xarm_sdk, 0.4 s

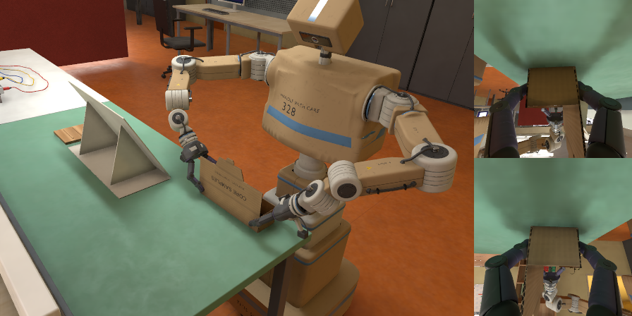R 435 -98 29, -1 72 -70, -100 -1 1, 68, tips 0 -41 146, 0 43 147. L 433 135 32, 0 -72 -69, 100 0 0, 67, tips 0 42 146, 0 -42 147. Base. Camera 1089 654 695, -62 -61 -49, -72 69 6
right.set_servo_cartesian([435.1, -97.5, 29.0, 179.6, 45.8, -89.9])
right.set_gripper_position(457)
right.move_thumb(0.0, -41.2, 146.4)
right.move_index(0.0, 43.2, 147.4)
left.set_servo_cartesian([433.0, 134.6, 31.7, 180.0, 46.0, 89.9])
left.set_gripper_position(454)
left.move_thumb(0.0, 41.7, 146.3)
left.move_index(0.0, -42.2, 147.2)
base.move(0.0, 0.0, 0.0)

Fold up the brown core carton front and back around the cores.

right.set_servo_cartesian([433.8, -117.4, 38.8, 179.8, 45.8, -89.7])
right.set_gripper_position(573)
right.move_thumb(0.0, -54.2, 145.9)
right.move_index(0.0, 55.6, 147.0)
left.set_servo_cartesian([433.9, 136.9, 29.2, 180.0, 45.9, 90.2])
left.set_gripper_position(356)
left.move_thumb(0.0, 15.2, 140.3)
left.move_index(0.0, -2.4, 135.7)
base.move(0.0, 0.1, 0.0)
